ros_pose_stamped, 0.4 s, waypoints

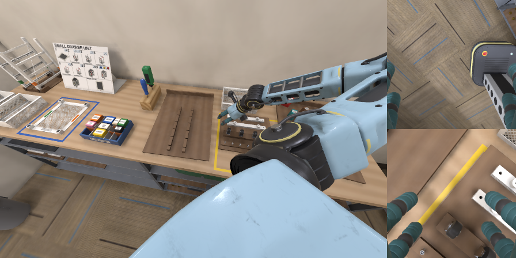R 331 -482 898, 42 -9 -90, -21 -98 0, 68, tips 19 -42 131, 19 42 131, -19 42 131, -19 -41 130. L 378 427 1142, 0 0 -100, 0 -100 0, 112, tips 19 66 131, 19 -66 131, -19 -66 131, -19 66 131. Base. Head -41 53. Camera 109 -47 1398, 45 -40 -80, -66 -75 0
right_pose: {position: {x: 0.3305, y: -0.4823, z: 0.8983}, orientation: {x: 0.970, y: -0.101, z: 0.218, w: 0.024}}
right_gripper: {position: 0.0676}
right_thumb: {thumb_x: 0.0186, thumb_y: -0.0420, thumb_z: 0.1309}
right_index: {index_x: 0.0186, index_y: 0.0418, index_z: 0.1308}
right_middle: {middle_x: -0.0186, middle_y: 0.0416, middle_z: 0.1308}
right_ring: {ring_x: -0.0186, ring_y: -0.0411, ring_z: 0.1304}
left_pose: {position: {x: 0.3779, y: 0.4274, z: 1.1415}, orientation: {x: 1.000, y: 0.000, z: -0.001, w: 0.001}}
left_gripper: {position: 0.1117}
left_thumb: {thumb_x: 0.0186, thumb_y: 0.0661, thumb_z: 0.1311}
left_index: {index_x: 0.0186, index_y: -0.0661, index_z: 0.1310}
left_middle: {middle_x: -0.0186, middle_y: -0.0661, middle_z: 0.1310}
left_ring: {ring_x: -0.0186, ring_y: 0.0661, ring_z: 0.1310}
base: {forward: 0.0000, left: 0.0000, turn_left: 0.000}
head: {pan: -0.724, tilt: 0.921}

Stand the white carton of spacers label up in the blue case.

right_pose: {position: {x: 0.3298, y: -0.4835, z: 0.8978}, orientation: {x: 0.970, y: -0.101, z: 0.218, w: 0.023}}
right_gripper: {position: 0.0680}
right_thumb: {thumb_x: 0.0186, thumb_y: -0.0423, thumb_z: 0.1309}
right_index: {index_x: 0.0186, index_y: 0.0421, index_z: 0.1308}
right_middle: {middle_x: -0.0186, middle_y: 0.0413, middle_z: 0.1307}
left_pose: {position: {x: 0.3770, y: 0.4258, z: 1.1424}, orientation: {x: 1.000, y: 0.000, z: -0.001, w: 0.001}}
base: {forward: -0.0942, left: -0.0763, turn_left: 0.001}
head: {pan: -0.721, tilt: 0.920}
